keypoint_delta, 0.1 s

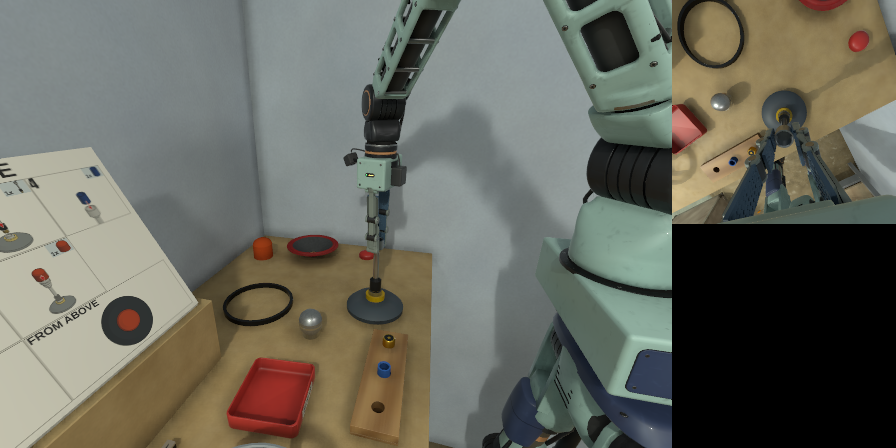R 87 280 646, -1 100 0, 51 0 86, 28. Base. Camera 455, 0 35 94, 100 1 0

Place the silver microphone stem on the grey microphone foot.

R500501499507499509493499493 B500500500
